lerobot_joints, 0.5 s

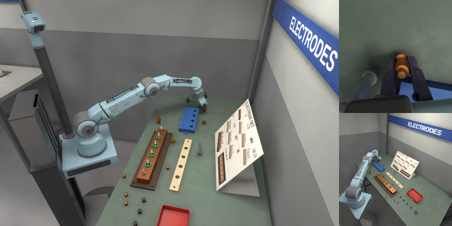R joints -6 67 4 40 -32 58 15, 843 69 911, 41 -11 -91, -26 -96 0, 19. Torso joints 514. Base. Camera 129 -1042 1734, 31 77 -56, 92 -38 -1
{"j1.pos": -6.2, "j2.pos": 67.4, "j3.pos": 3.6, "j4.pos": 40.4, "j5.pos": -31.8, "j6.pos": 58.2, "j7.pos": 14.7, "grip.pos": 27, "t1.pos": 514.2, "forward.pos": 0.0, "left.pos": 0.0, "turn_left.pos": 0.0}

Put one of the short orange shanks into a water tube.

{"j1.pos": -6.3, "j2.pos": 57.9, "j3.pos": 1.8, "j4.pos": 51.5, "j5.pos": -33.6, "j6.pos": 58.3, "j7.pos": 23.9, "grip.pos": 0, "t1.pos": 514.0, "forward.pos": -0.1, "left.pos": 0.0, "turn_left.pos": 0.0}
